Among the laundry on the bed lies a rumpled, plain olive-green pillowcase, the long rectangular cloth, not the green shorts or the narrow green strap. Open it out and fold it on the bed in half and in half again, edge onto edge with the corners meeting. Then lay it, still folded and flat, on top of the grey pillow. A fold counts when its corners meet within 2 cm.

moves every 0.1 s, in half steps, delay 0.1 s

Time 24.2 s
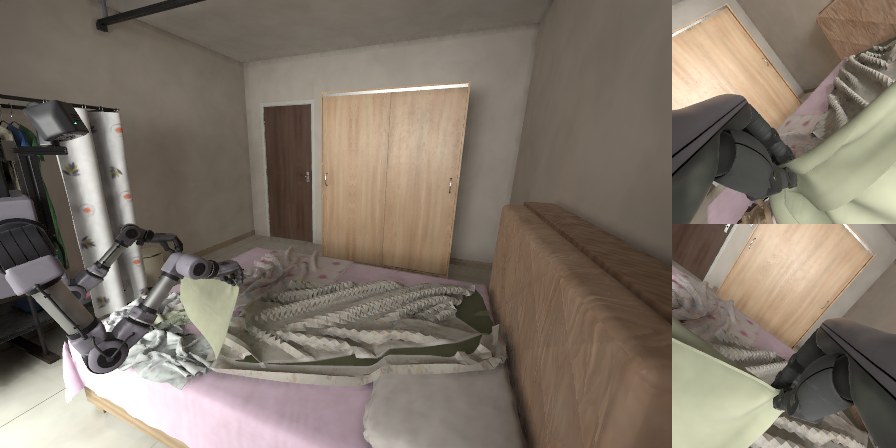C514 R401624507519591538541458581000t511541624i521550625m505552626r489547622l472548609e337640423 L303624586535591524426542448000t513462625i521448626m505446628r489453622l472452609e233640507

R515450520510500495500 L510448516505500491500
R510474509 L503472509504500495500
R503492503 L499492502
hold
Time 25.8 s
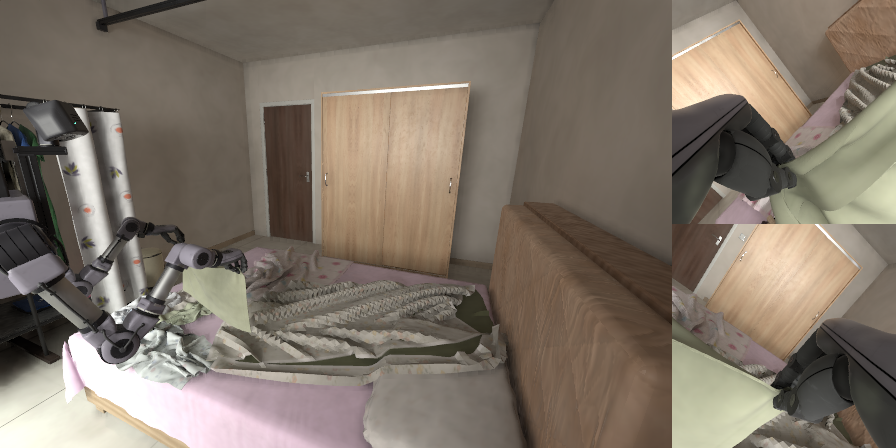C514 R404615511522588543540452578000t511541624i521550625m505553626r489547622l472548609e342638429 L304615588539588527428548450000t512461625i521449626m505446627r489453622l472452609e235637513

hold
hold
hold
hold
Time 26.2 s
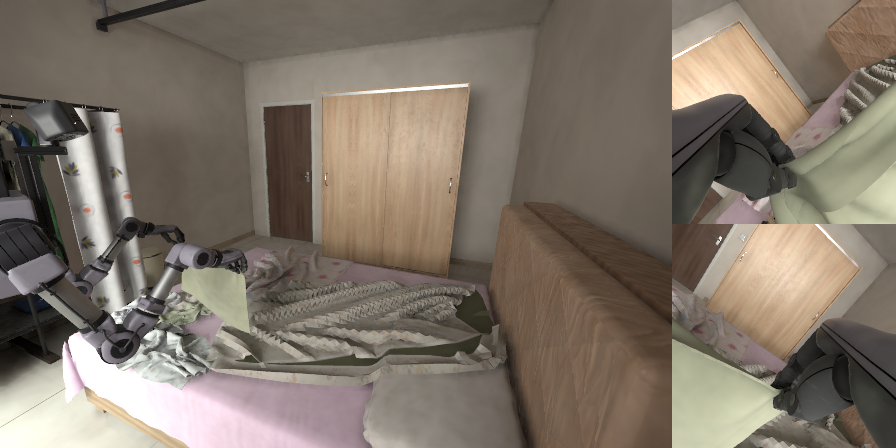C514 R404615511522588543540452578000t511541624i521550625m505553626r489547622l472548609e342638429 L304615588539588527428548450000t512461625i521449626m505446627r489453622l472452609e235637513

hold
hold
hold
hold
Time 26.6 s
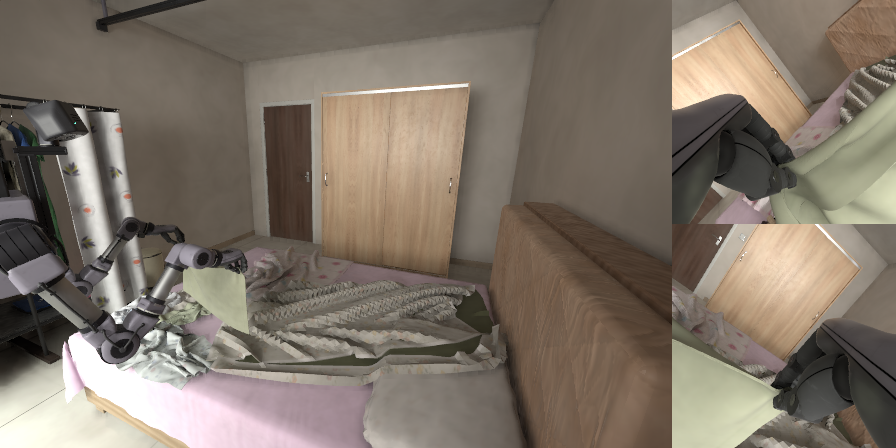C514 R404615511522588543540452578000t511541624i521550625m505553626r489547622l472548609e342638429 L304615588539588527428548450000t512461625i521449626m505446627r489453622l472452609e235637513

hold
hold
hold
hold
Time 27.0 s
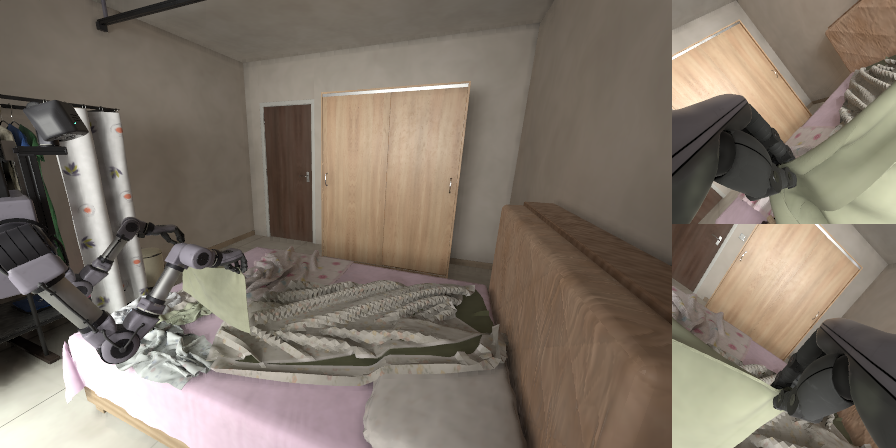C514 R404615511522588543540452578000t511541624i521550625m505553626r489547622l472548609e342638429 L304615588539588527428548450000t512461625i521449626m505446627r489453622l472452609e235637513

hold
hold
hold
hold
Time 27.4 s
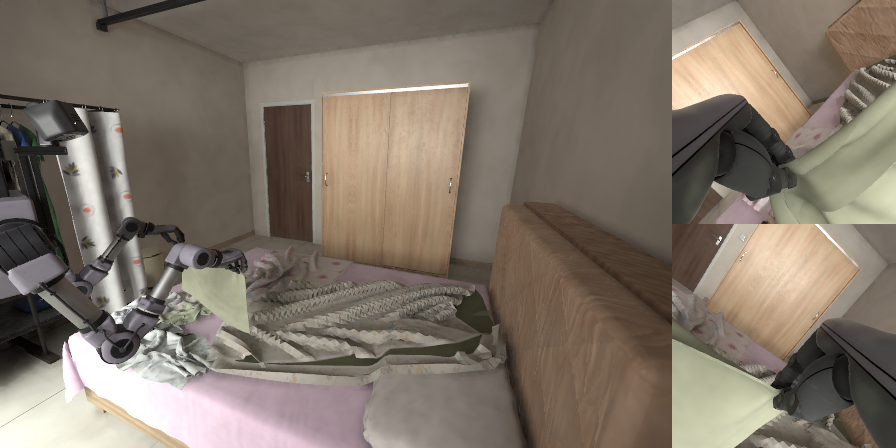C514 R404615511522588543540452578000t511541624i521550625m505553626r489547622l472548609e342638429 L304615588539588527428548450000t512461625i521449626m505446627r489453622l472452609e235637513

hold
hold
hold
hold
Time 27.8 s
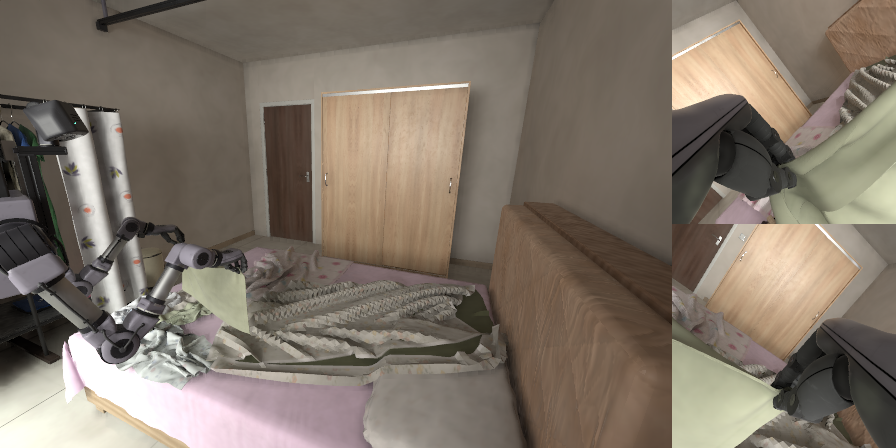C514 R404615511522588543540452578000t511541624i521550625m505553626r489547622l472548609e342638429 L304615588539588527428548450000t512461625i521449626m505446627r489453622l472452609e235637513

hold
hold
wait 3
B502499500
B506498500
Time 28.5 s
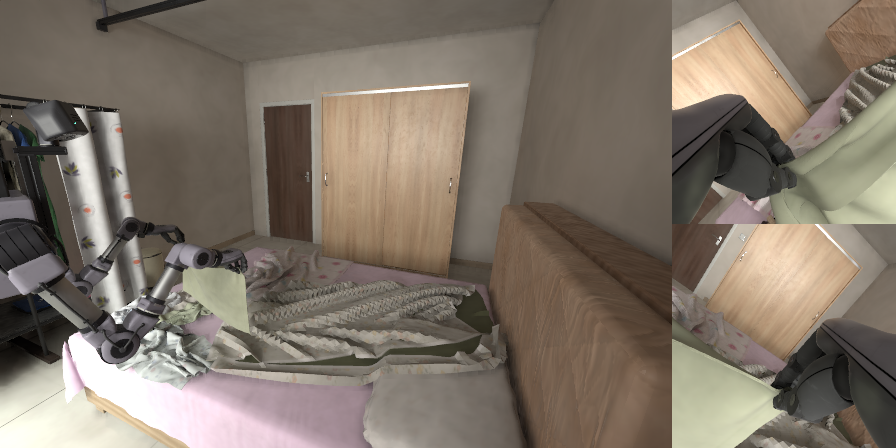C514 R404615511522588543540452578000t511541624i521550625m505553626r489547622l472548609e342638429 L304615588539588527428548450000t512461625i521449626m505446627r489453622l472452609e235637513

B510497501
L503498503 B513496501
B516494501
B520493501
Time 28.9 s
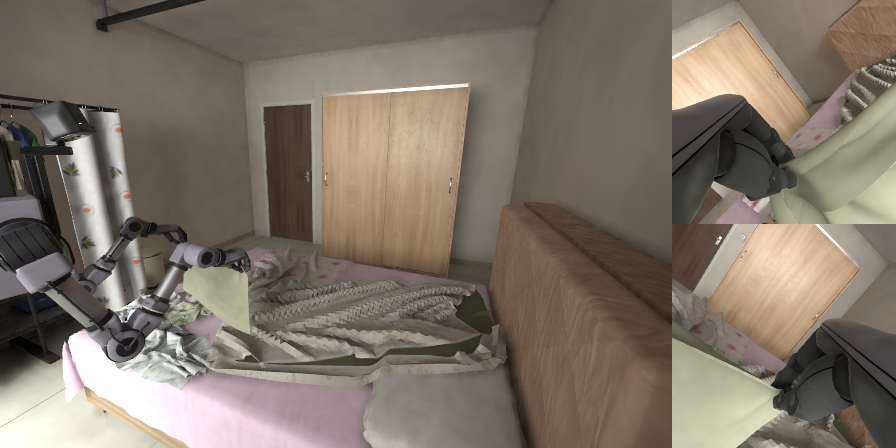C514 R407615513522588543540452578000t511541624i521550625m505553626r489547622l472548609e345638431 L307615591539588527428548450000t512461625i521449626m505446627r489453622l472452609e238637515

B523492501
B526491502
B530490502
B533489502
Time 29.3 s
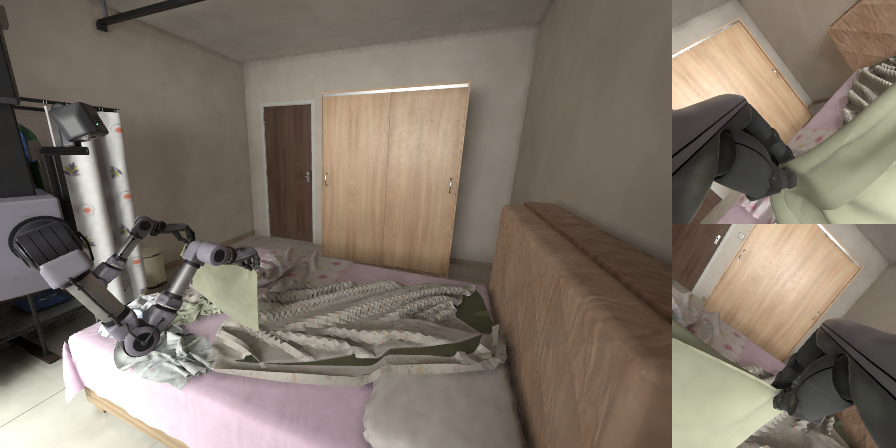C514 R415615519522588543539452578000t511541624i521550625m505552626r489547622l472548609e354638437 L315615596539588527428548450000t512461625i521449626m505446627r489453622l472452609e247637520

B536488502
B539486503
B542485503
B545485503
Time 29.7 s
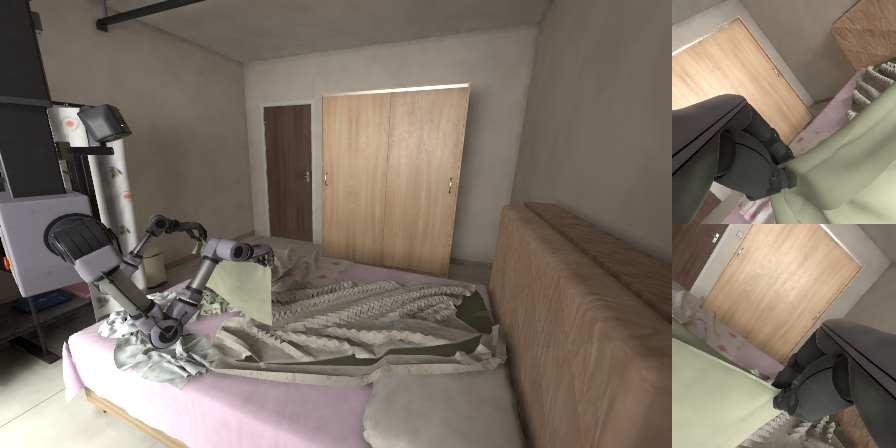C514 R428615529521588543539452579000t511541624i521550625m505552626r489547622l472548609e367638447 L328615606539588528428548449000t512461625i521449626m505446628r489453622l472452609e260637529

B548484503
R501498503 B549483503
B551482503
B555481503
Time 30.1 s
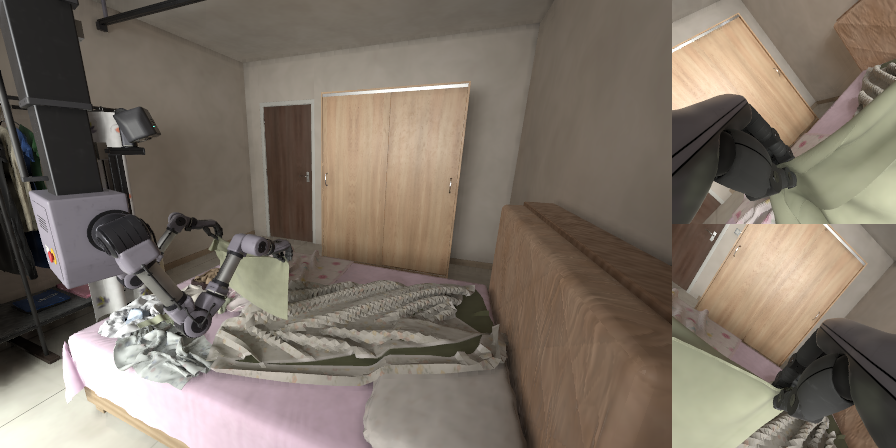C514 R445615543521588543538452579000t511541624i521550625m505552626r489547622l472548609e385638459 L344615618539588528429548449000t512461625i521449626m505446628r489453622l472452609e277637541

B558480504
L503498503 B560480504
B561479504
B563478504
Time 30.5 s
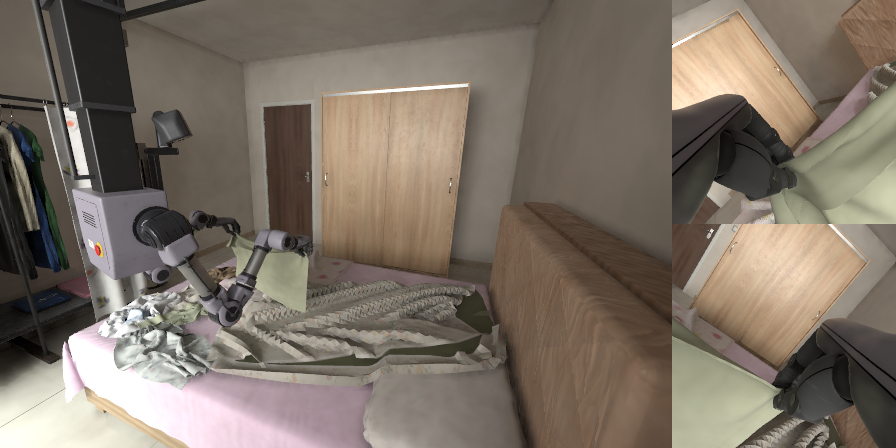C514 R469615561521588543537452579000t511541624i521550625m505552626r489547622l472548609e412638479 L367615635539588529430548448000t512461625i521449626m505446628r489453622l472452609e303637559

B565478504
B567477504
B567477504
B568477504
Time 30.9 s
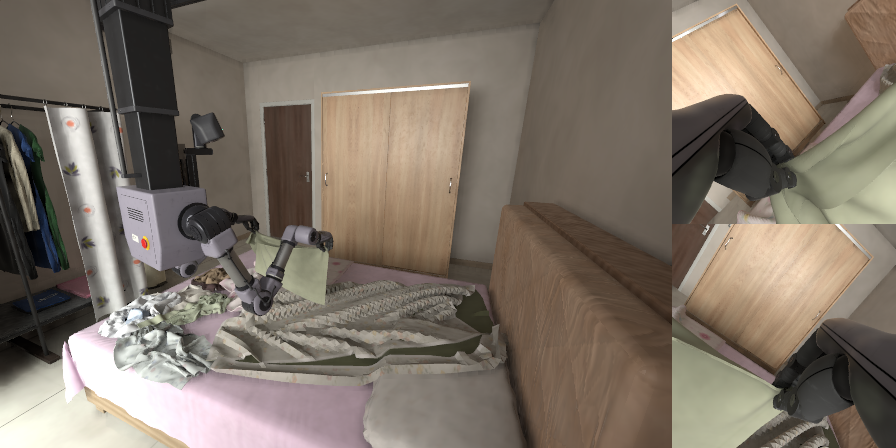C514 R489615577520588544536452580000t511541624i521550625m505552626r489547622l472548609e431638493 L387615650538588529430548447000t512461625i521449626m505446628r489453622l472452609e321637571

B570476504
B572475505
B572476505
B574475505
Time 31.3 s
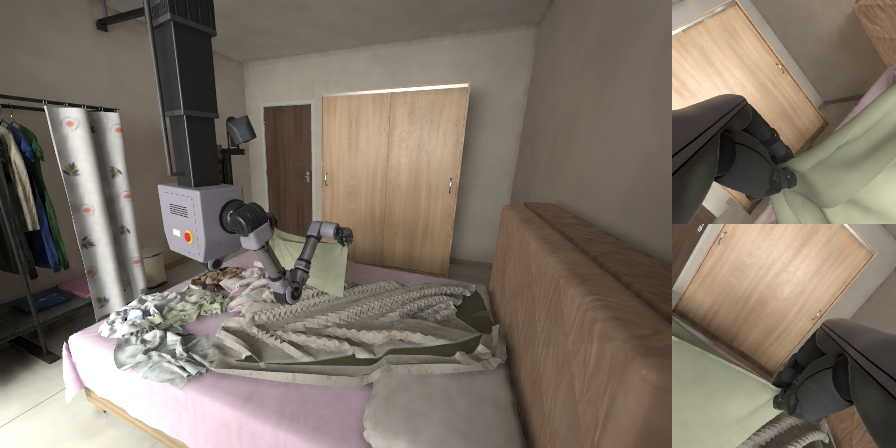C514 R514615597519588544535452580000t511541624i521550625m505552626r489547622l472548609e456638512 L410615669538588530431548446000t512461625i521449626m505446628r489453622l472452609e345637589

B572475504
B572475504
B572476504
B573476505
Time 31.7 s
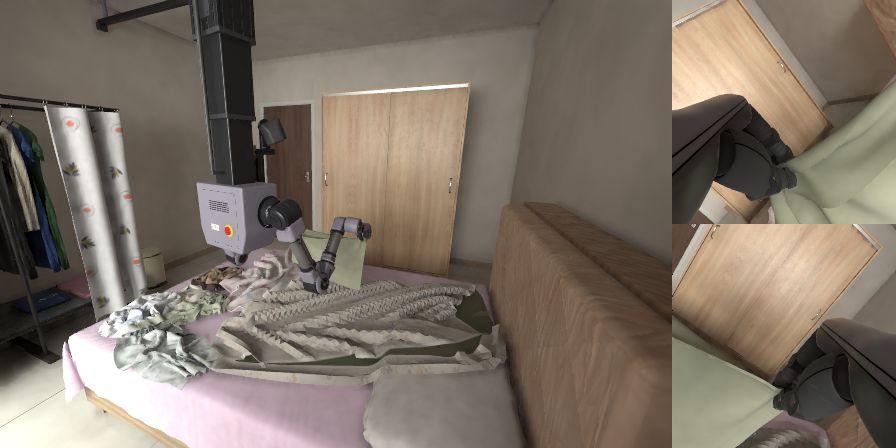C514 R540615619519588544534452581000t511541624i521550625m505552626r489547622l472548609e483638533 L435615689537588530432548445000t512461625i521449626m505446628r489453622l472452609e371637609

B573475505
B573475505
B571476504
B571476504
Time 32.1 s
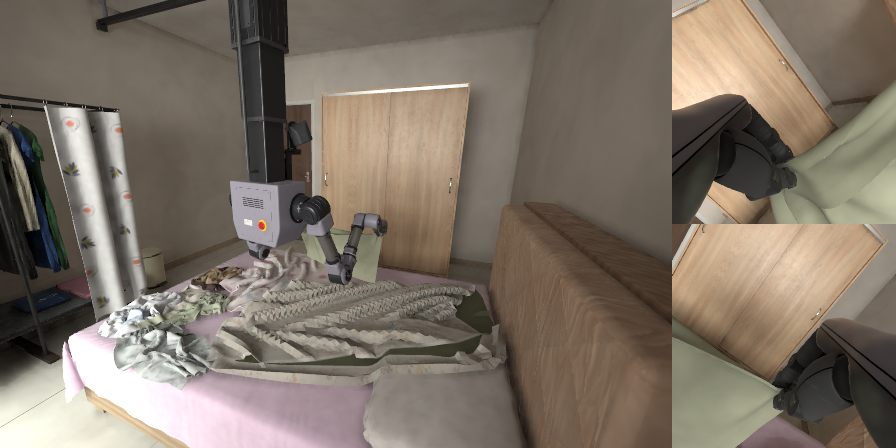C514 R565615641518588544533452581000t511541624i521550625m505552626r489547622l472548609e510638554 L459615710537588531432548444000t512461625i521449626m505446628r489453622l472452609e397637628

B569476504
B568476505
B568477505
B567477504
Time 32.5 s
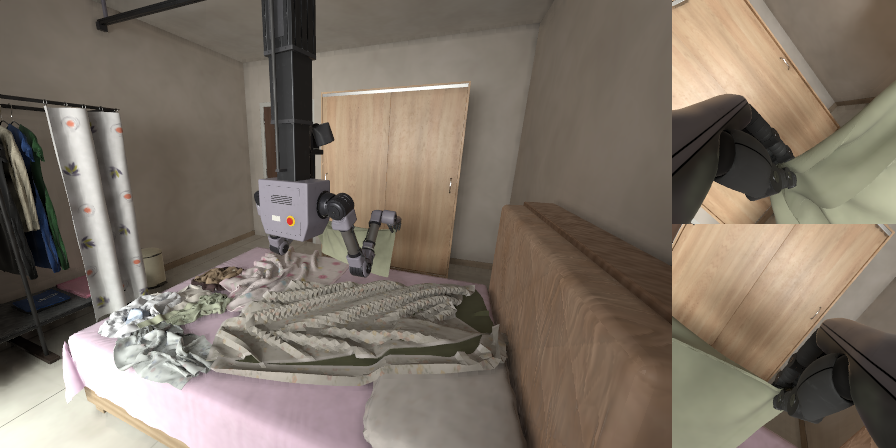C514 R589615662518588545532452582000t511541624i521550625m505552626r489547622l472548609e535638575 L482615730537588531433548443000t512461625i521449626m505446628r489453622l472452609e421637648

B565478504
B562479504
B562479504
B560479504
